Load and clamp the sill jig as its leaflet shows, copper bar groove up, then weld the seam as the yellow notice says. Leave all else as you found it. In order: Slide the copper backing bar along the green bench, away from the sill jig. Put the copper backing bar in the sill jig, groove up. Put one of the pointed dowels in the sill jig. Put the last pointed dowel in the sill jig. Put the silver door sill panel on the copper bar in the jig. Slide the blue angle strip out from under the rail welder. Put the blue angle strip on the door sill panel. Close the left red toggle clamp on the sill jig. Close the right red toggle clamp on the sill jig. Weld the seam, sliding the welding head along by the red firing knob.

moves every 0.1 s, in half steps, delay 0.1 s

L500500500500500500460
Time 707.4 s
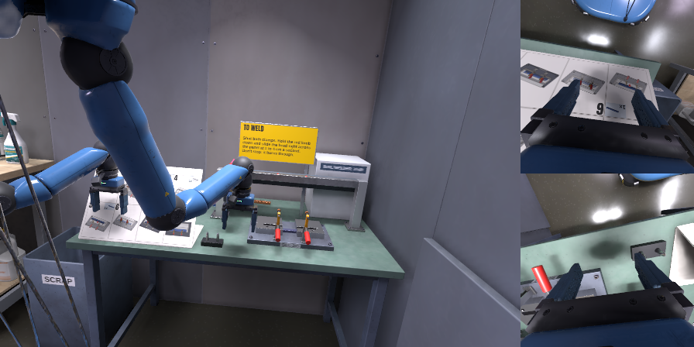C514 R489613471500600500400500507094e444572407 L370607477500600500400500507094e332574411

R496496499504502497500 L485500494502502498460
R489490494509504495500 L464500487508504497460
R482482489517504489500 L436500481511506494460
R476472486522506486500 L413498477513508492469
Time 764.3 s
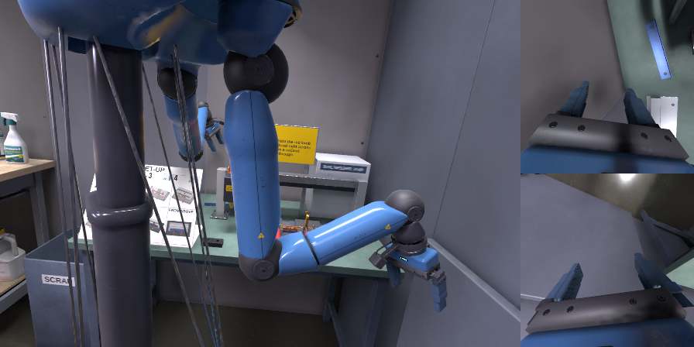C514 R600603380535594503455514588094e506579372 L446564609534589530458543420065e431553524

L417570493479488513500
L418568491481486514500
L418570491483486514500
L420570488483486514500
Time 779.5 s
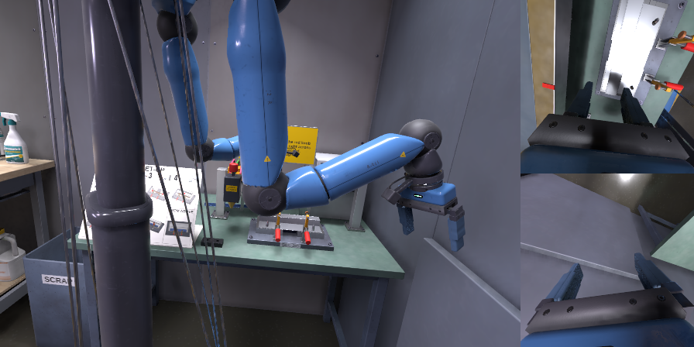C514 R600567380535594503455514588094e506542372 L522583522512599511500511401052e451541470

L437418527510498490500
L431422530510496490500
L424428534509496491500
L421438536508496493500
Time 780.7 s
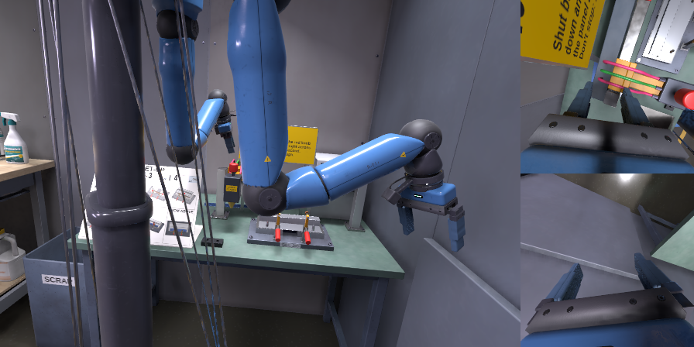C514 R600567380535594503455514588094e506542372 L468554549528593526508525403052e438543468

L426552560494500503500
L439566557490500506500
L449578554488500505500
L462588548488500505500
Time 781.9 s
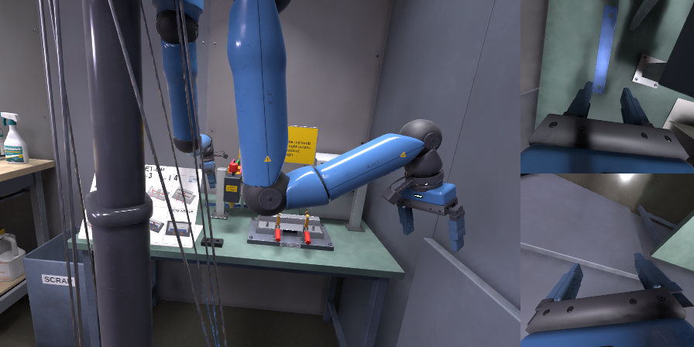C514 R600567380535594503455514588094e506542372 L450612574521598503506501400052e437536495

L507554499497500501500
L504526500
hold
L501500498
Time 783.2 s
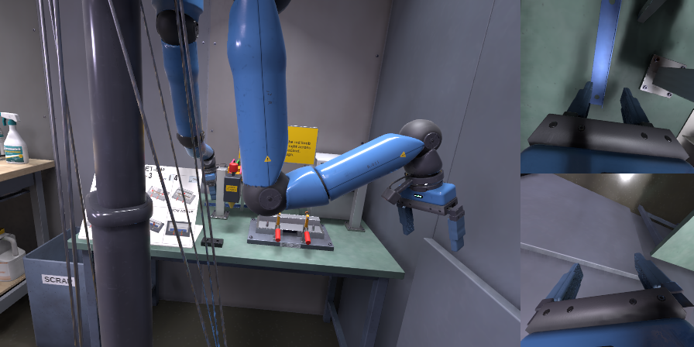C514 R600567380535594503455514588094e506542372 L451622574521598501506500400052e437534499

L498536504
L498540503
L498538504
L499528502
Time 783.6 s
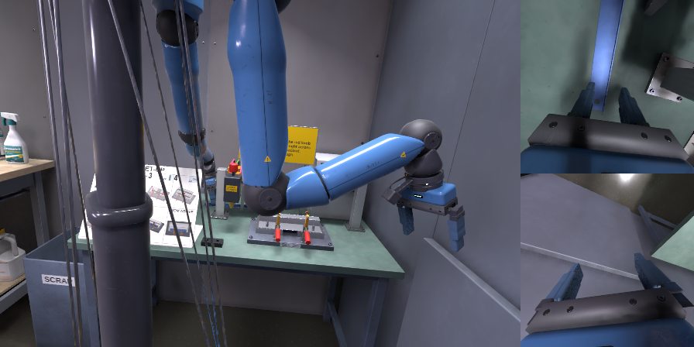C514 R600567380535594503455514588094e506542372 L451629575521598501506499400037e437532504

L499514502
L500506500
hold
hold
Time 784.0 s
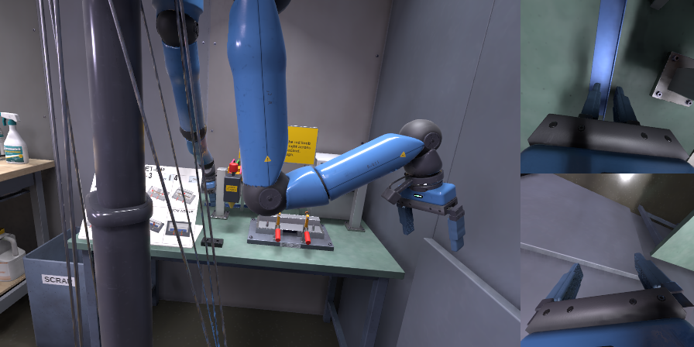C514 R600567380535594503455514588094e506542372 L451632575521598501506500400026e437529509

hold
L498500499500500500474
hold
hold
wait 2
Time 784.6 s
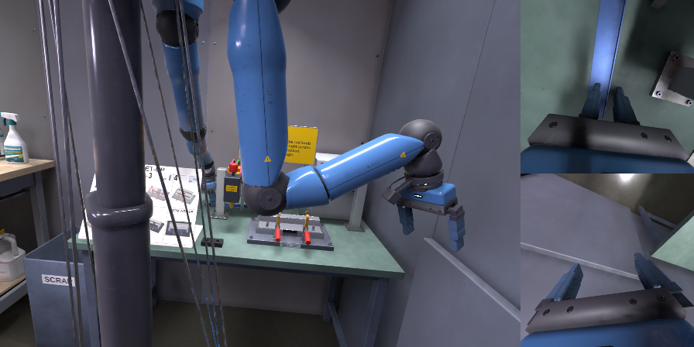C514 R600567380535594503455514588094e506542372 L451632575521598501506500400022e437529509

hold
L497498501
L482498499
L465500497
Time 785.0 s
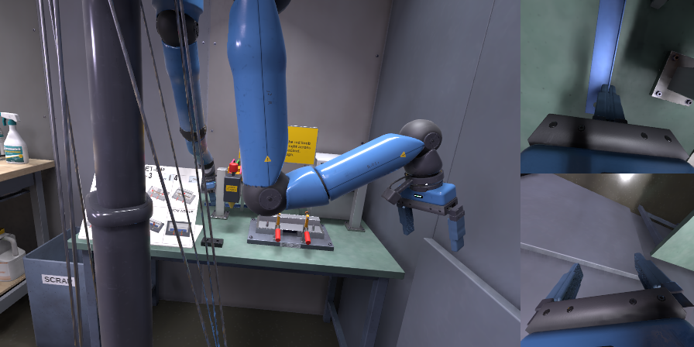C514 R600567380535594503455514588094e506542372 L450632575521598501506500400001e437529509

L452500492
L444500490
L441500490
L440500489
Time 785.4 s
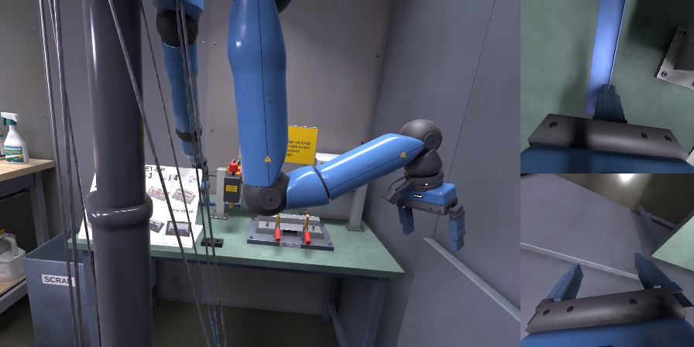C514 R600567380535594503455514588094e506542372 L439632573521598501506500400001e432530507

L440498489
L440498489
L445498492
L456498494
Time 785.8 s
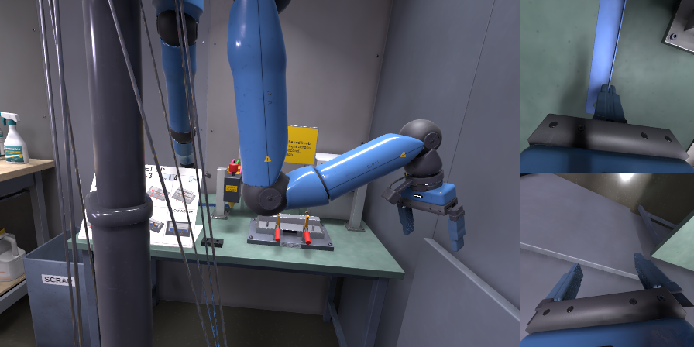C514 R600567380535594503455514588094e506542372 L427632571521598501506500400001e428531505

L476498498
hold
hold
L501500498
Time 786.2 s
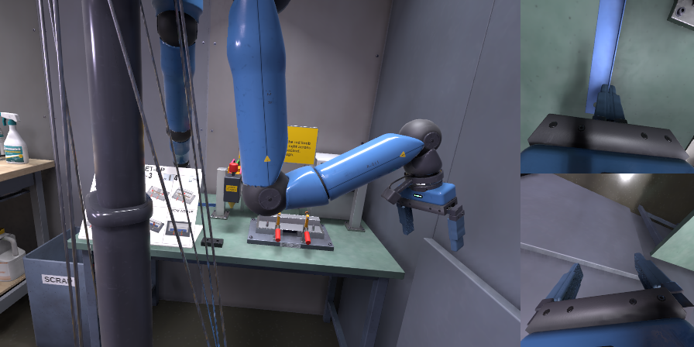C514 R600567380535594503455514588094e506542372 L421632571521598501506500400001e425530506

hold
hold
hold
L499498497
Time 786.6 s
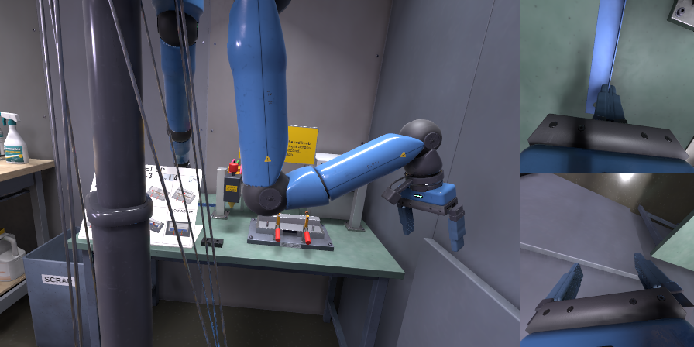C514 R600567380535594503455514588094e506542372 L421632571521598501506500400001e425530506

hold
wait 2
L500498500500500500521
hold
hold
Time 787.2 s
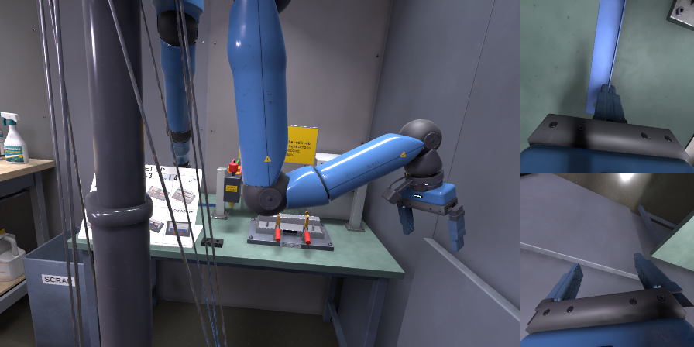C514 R600567380535594503455514588094e506542372 L421632570521598501506500400001e425530505

hold
L500500500
hold
L511498501501500503500
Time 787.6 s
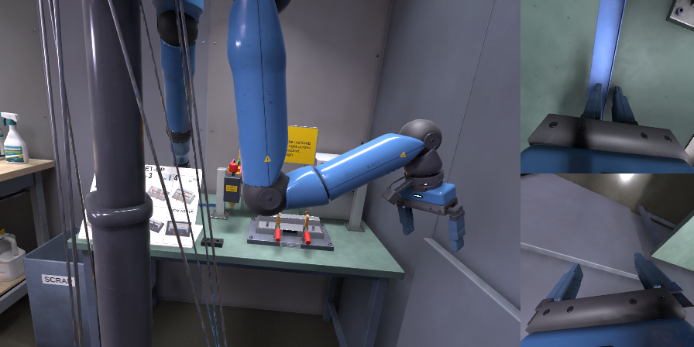C514 R600567380535594503455514588094e506542372 L421632570521598501506500400022e425530505

L530498500501500510500
L547500501500500516500
L560502503498500520500
L562504507498500520500
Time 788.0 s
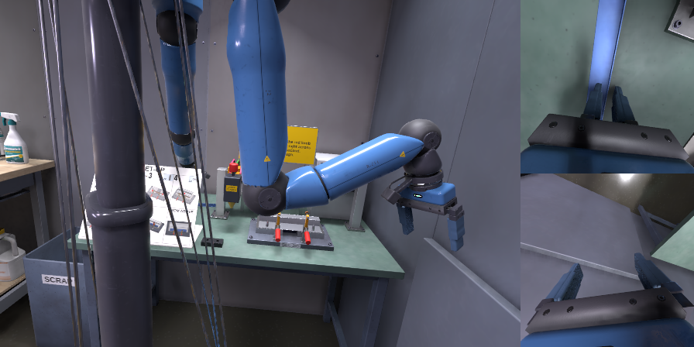C514 R600567380535594503455514588094e506542372 L428632571512599501506500400022e432533502

L556506506499500518500
L537504504499500513500
L515500502
hold
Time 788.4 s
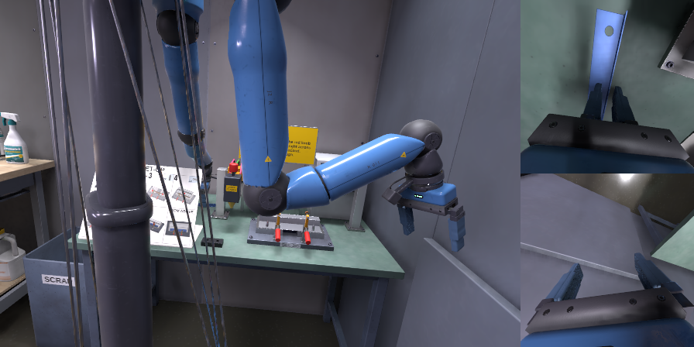C514 R600567380535594503455514588094e506542372 L439633572500600500506500400022e437532504

hold
hold
L500500500500500500478
hold
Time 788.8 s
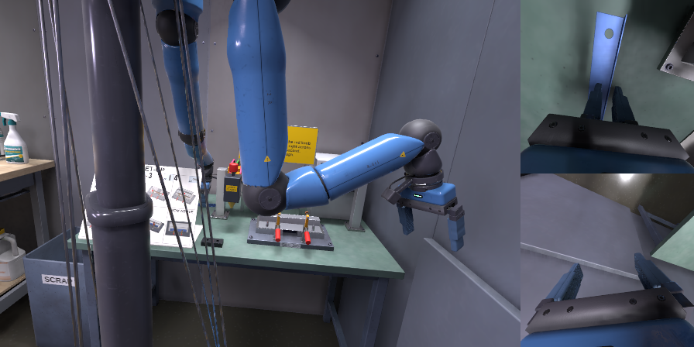C514 R600567380535594503455514588094e506542372 L439633572500600500506500400022e437532504

hold
hold
hold
hold
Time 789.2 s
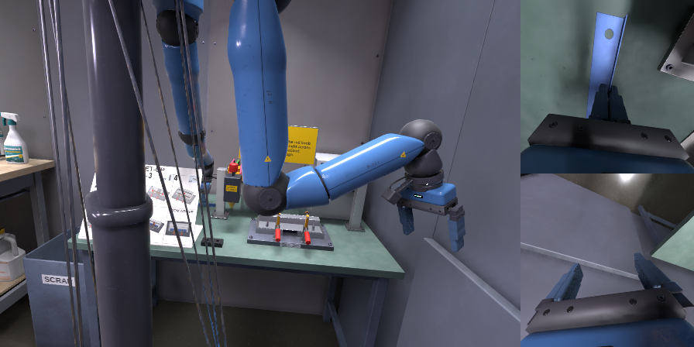C514 R600567380535594503455514588094e506542372 L439633572500600500506500400001e437532504

L498488499
L494466499
L485442494502500496500
L474418490505502496500
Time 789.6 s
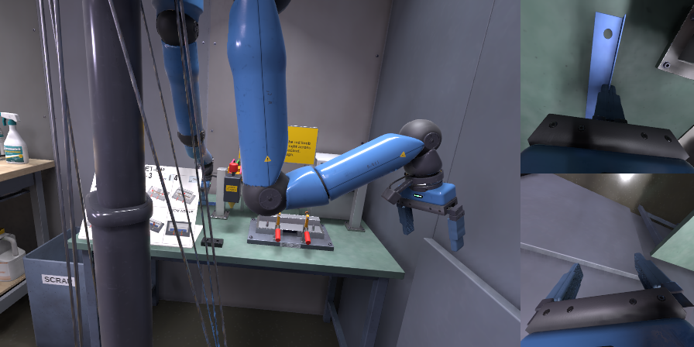C514 R600567381535594503455514588094e506542372 L438630572500600500506500400001e437533501

L465406485506502494500
L462402481507502492500
L464402478508502493500
L470402476508502493500
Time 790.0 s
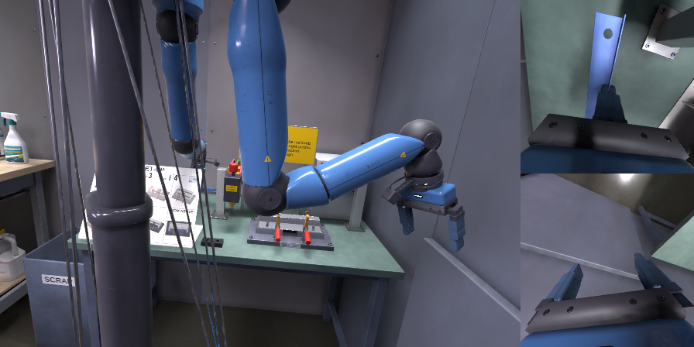C514 R600567380535594503455514588094e506542372 L431610569505600505505505400001e434539487

L479402472509504491500
L491400467509504491500
L506402464509504491500
L523408462512504491500
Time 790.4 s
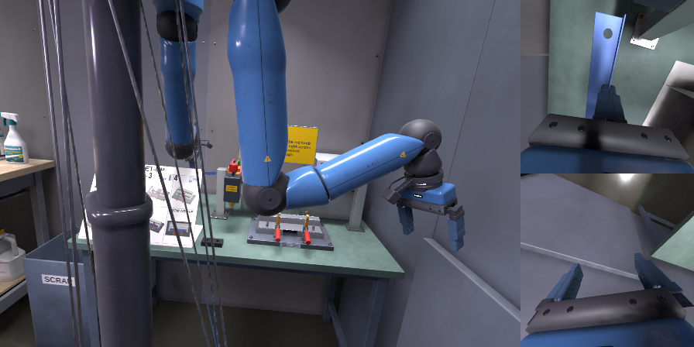C514 R600567381535594503455514588094e506542372 L427588562511599512503512401001e434541477

L541416459512506491500
L560424458511506492500
L571434462510504494500
L577444465509506496500
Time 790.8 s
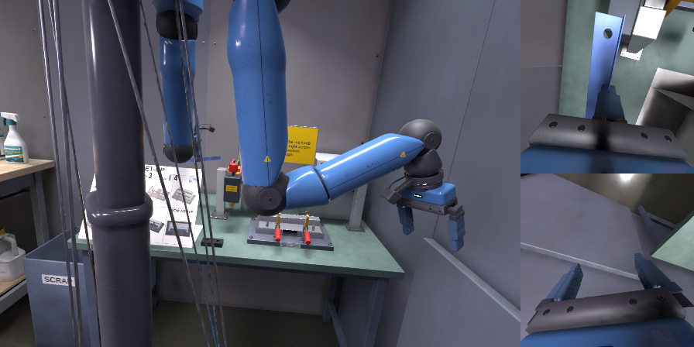C514 R600567380535594503455514588094e506542372 L435568553518596521500521402001e435543468

L583452466509506496500
L591458468511504497500
L597462469510504499500
L598466467507506499500
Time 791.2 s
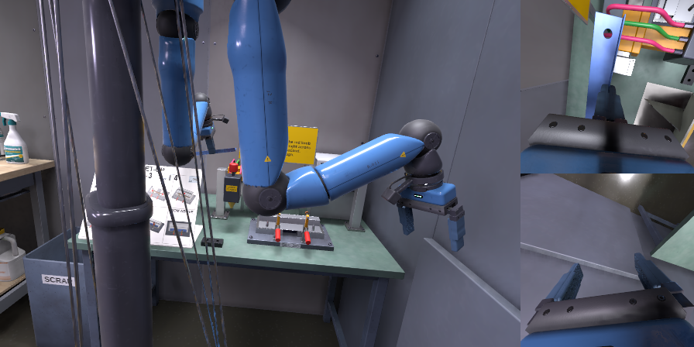C514 R600567380535594503455514588094e506542372 L453557546521594528498529404001e436543460

L600472468506506501500
L603480470506504501500
L604484473506504501500
L605488476505504503500
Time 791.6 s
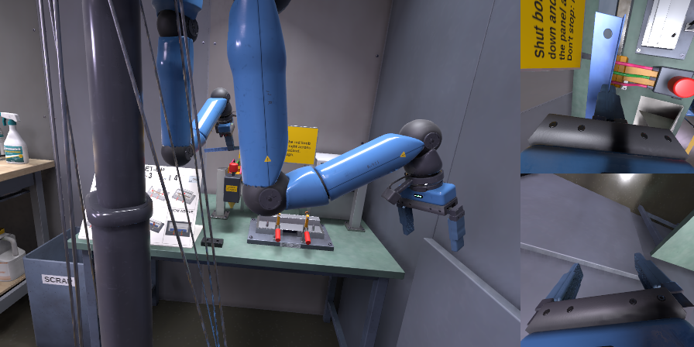C514 R600567380535594503455514588094e506542372 L478551538520592533493535406001e437543461

L607494477504504505500
L608498478504502505500
L607504477503502504500
L604508473500502504500
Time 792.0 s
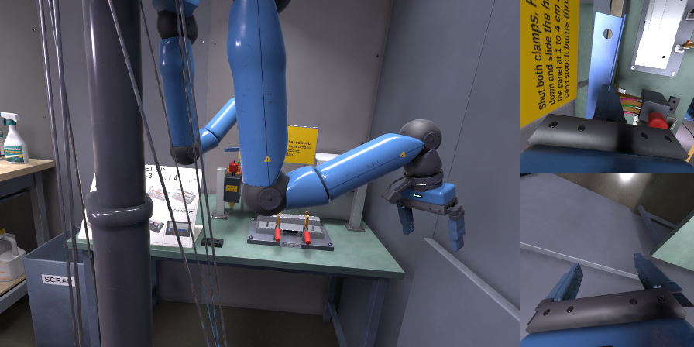C514 R600567380535594503455514588094e506542372 L502550532517592536490538408001e445542468

L600516468497502505500
L594530467496502507500
L582548463493500505500
L569566458488498505500
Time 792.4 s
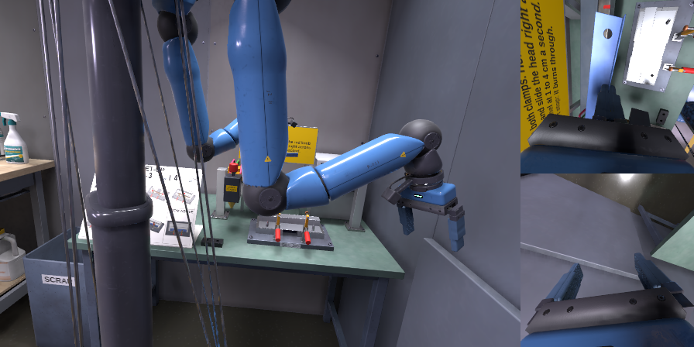C514 R600567380535594503455514588094e506542372 L521554526513593534488536407001e454541471

L553580454485496506500
L536590451481496505500
L525594450479496505500
L521596450482494504500
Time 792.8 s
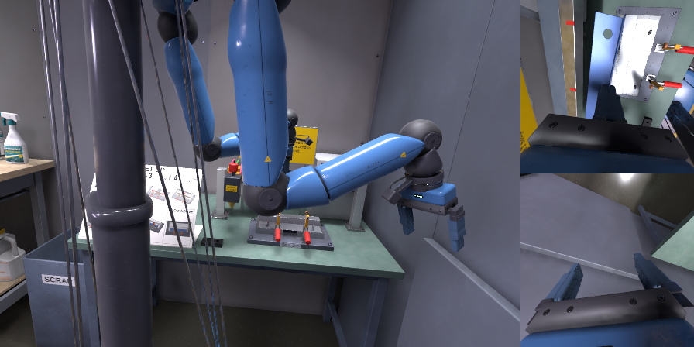C514 R600567380535594503455514588094e506542372 L533571516507597524489524404001e459539471

L522596448482494504500
L525596447482496504500
L525594450482496504500
L524590452485496503500
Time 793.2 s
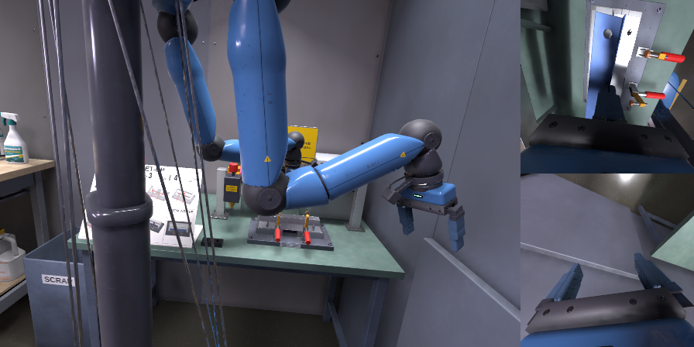C514 R600567380535594503455514588094e506542372 L539596504502600509492509401001e463538470

L521580459487496502500
L513566473492498502500
L508542486496498500500
L503516495
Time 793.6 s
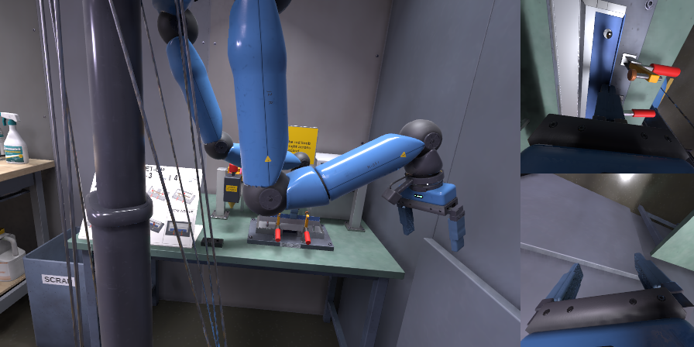C514 R600567380535594503455514588094e506542372 L543612496499600501495501400001e469536471

L498502499
hold
hold
L498502499
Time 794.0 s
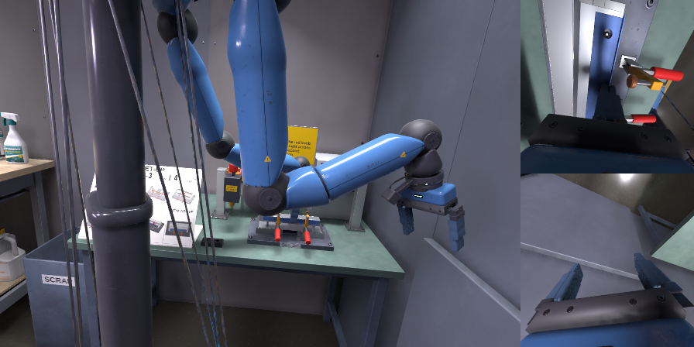C514 R600567380535594503455514588094e506542372 L543613496500600500495500400001e469536471

L497506501
L497510501
L500512500
L500512500
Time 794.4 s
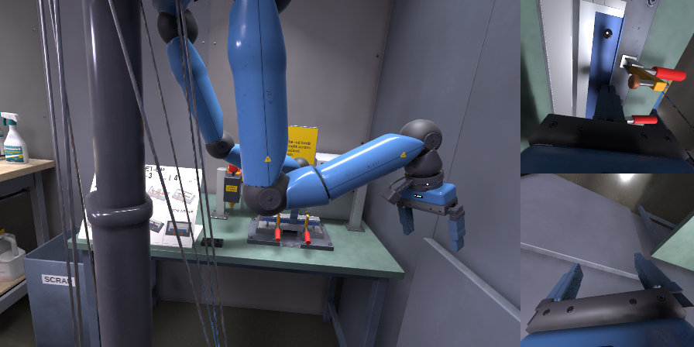C514 R600567380535594503455514588094e506542372 L542615496500600500495500400001e469536471

L500510500
L500512500
L500512500
L500512500
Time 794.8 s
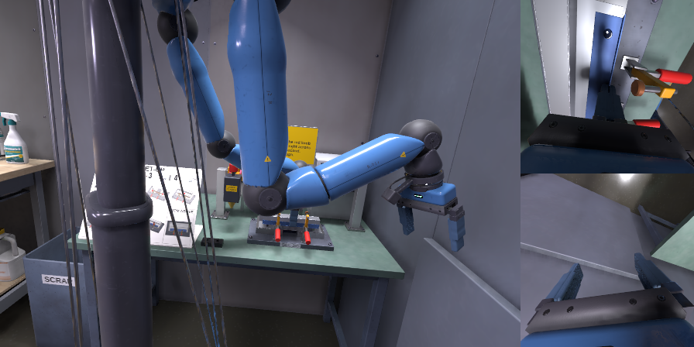C514 R600567380535594503455514588094e506542372 L542618496500600500495500400001e470536472

L498510499
L498508499
L498506499
L500504500
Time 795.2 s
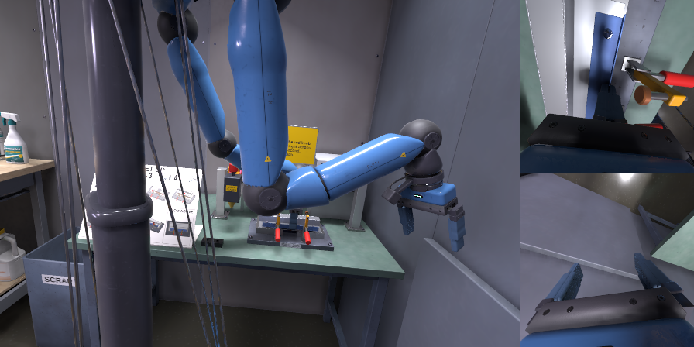C514 R600567380535594503455514588094e506542372 L542621496500600500495500400001e471535472

L500502500
hold
hold
L500500500500500500514
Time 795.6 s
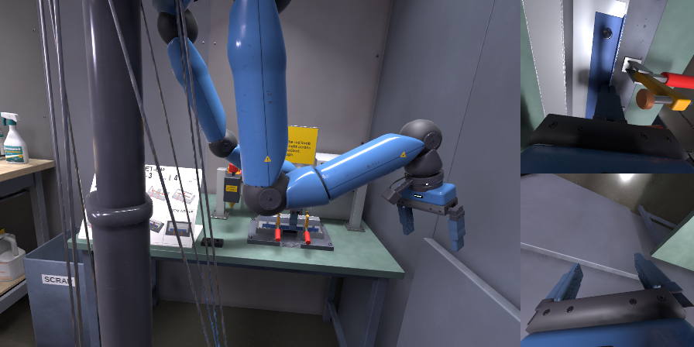C514 R600567380535594503455514588094e506542372 L542621496500600500495500400001e471535472

hold
hold
hold
L498500499
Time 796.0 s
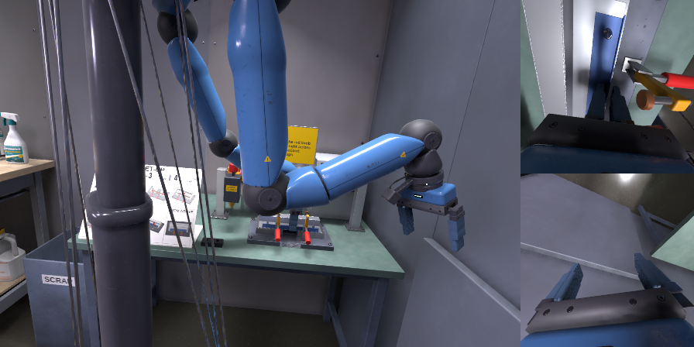C514 R600567380535594503455514588094e506542372 L543621496500600500495500400015e471535472

hold
L500486500
L501464498
L499454490502508501500
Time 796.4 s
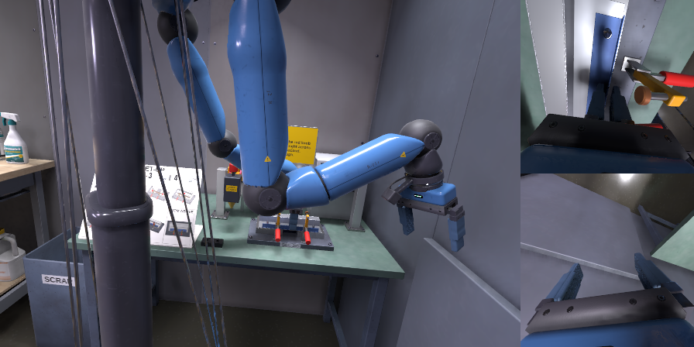C514 R600567380535594503455514588094e506542372 L543619496500600500495500400015e471535472

L495456477504520500500
L491464467506528501500
L491474463508534502500
L494482462508536502500
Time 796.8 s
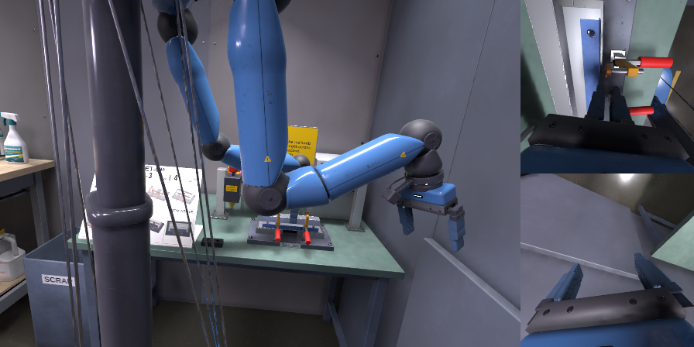C514 R600567380535594503455514588094e506542372 L541610490500600504479504402015e466538468

L494486465508536502500
L495488468507536504500
L495492472507536504500
L494496474507536504500
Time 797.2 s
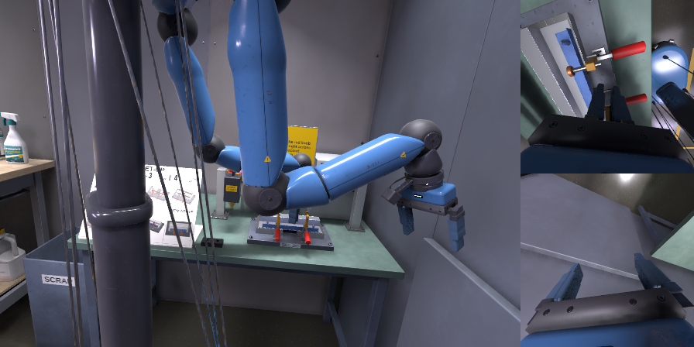C514 R600567380535594503455514588094e506542372 L540607482500599511449509415015e461539464

L496498477507536504500
L495500479507534504500
L495500481509534505500
L494502483509536505500
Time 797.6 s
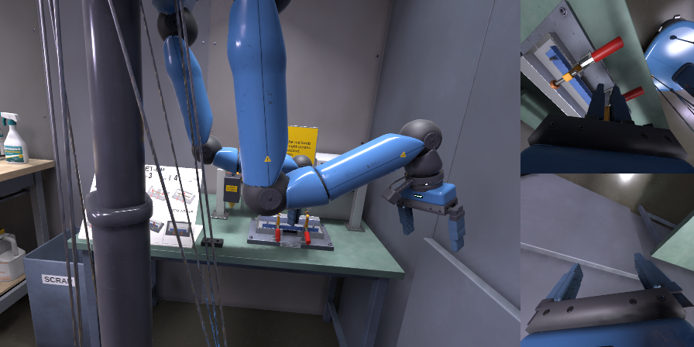C514 R600567380535594503455514588094e506542372 L539607477501599517427512432015e459540462

L494504483510536506500
L491502484510534508500
L486500483510534508500
L481502480511534509500
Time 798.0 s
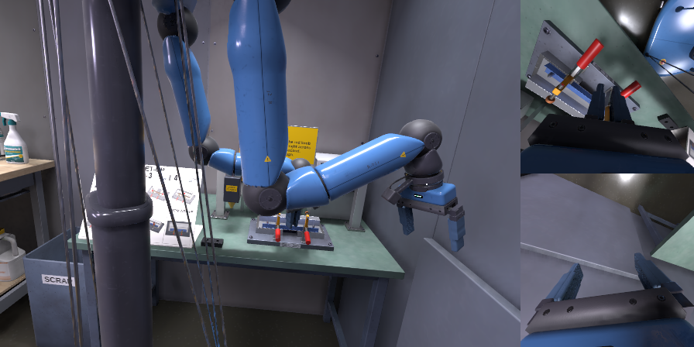C514 R600567380535594503455514588094e506542372 L537607473501597524411512456015e456541460

L478504478511532509500
L478502478511532509500
L475502479513534509500
L475504479514532512500
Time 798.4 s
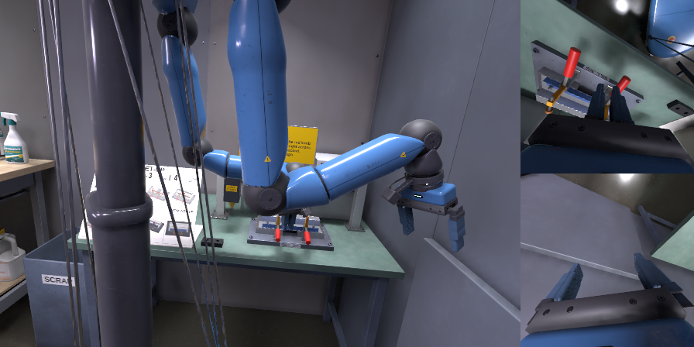C514 R600567380535594503455514588094e506542372 L532608469502594533402509481015e452542458

L472506480514530512500
L475510484512528511500
L480518491509522509500
L489518496506512506500
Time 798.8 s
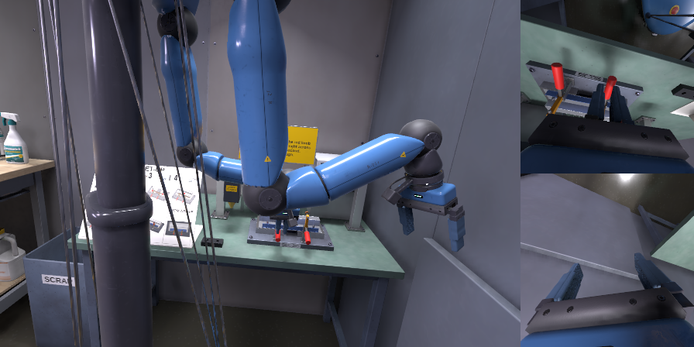C514 R600567380535594503455514588094e506542372 L526611465502591541400501503015e448542458

L496510500
hold
L498500499499500502500
hold
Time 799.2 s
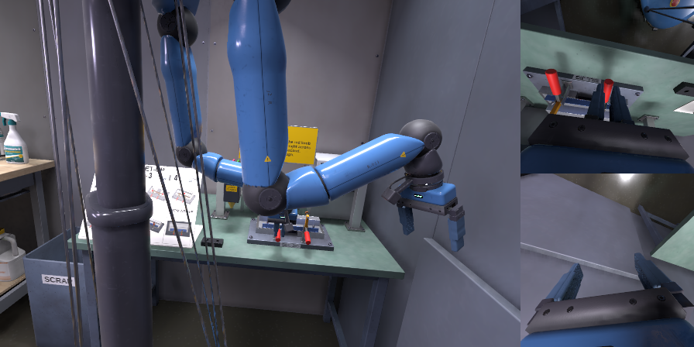C514 R600567380535594503455514588094e506542372 L526612465502590543400500505015e448542458

hold
L499502502498500499529
L500508504
L499514506
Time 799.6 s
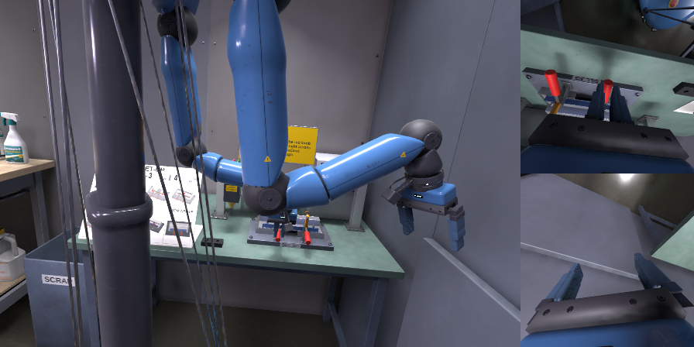C514 R600567380535594503455514588094e506542372 L525612465502591542400500505015e448542458

L500516509
L501518510
L500518509
L500518509
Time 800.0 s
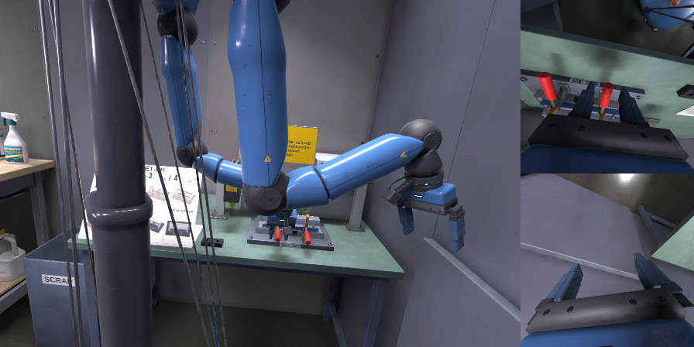C514 R600567380535594503455514588094e506542372 L525617467502591542400500505044e449542458

L498518508
L499512506
L500506504
hold
